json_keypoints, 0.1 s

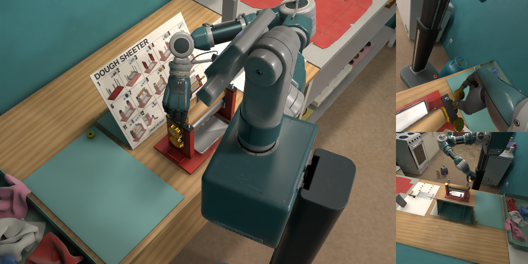R 327 -251 231, 1 1 -100, -32 95 0, 13, tips 15 26 124, 15 64 125, 6 45 63, -10 42 56, -22 42 51. Base. Camera -39 460 1220, 25 -55 -80, -91 -41 0
{"arm": {"points": [325.7, -251.5, 350.7, 332.0, -266.4, 230.6, 321.6, -235.1, 230.8], "thumb": [14.9, 26.5, 124.1], "index": [15.1, 64.0, 125.1], "middle": [6.4, 45.0, 62.7], "ring": [-10.5, 42.3, 56.1], "little": [-21.8, 41.7, 51.1]}, "base": [0.0, 0.0, 0.000]}

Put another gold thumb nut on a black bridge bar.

{"arm": {"points": [320.5, -264.8, 338.3, 323.5, -273.9, 218.3, 317.1, -254.9, 218.4], "thumb": [16.1, 40.2, 120.1], "index": [17.2, 50.2, 121.0], "middle": [6.3, 45.1, 62.6], "ring": [-10.2, 42.2, 56.2], "little": [-21.4, 41.6, 51.1]}}
